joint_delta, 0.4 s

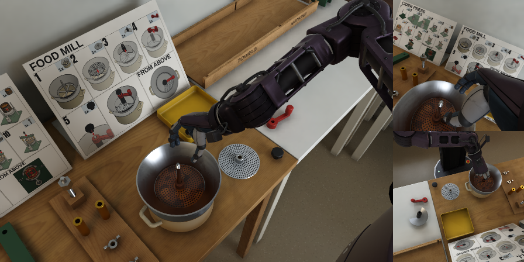R joints 88 49 -104 129 38 -61 109, 466 -66 216, 4 38 -93, 99 -10 0, 46, tips 13 10 104, 20 69 105, 5 69 105, -8 34 56, -18 33 50. Torso joints 778. Base. Camera 189 223 804, 39 -47 -79, -77 -64 0

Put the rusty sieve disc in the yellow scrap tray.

R422456502467415503543490t500509500i500495500m500495500r500500499l500500500 B500500500
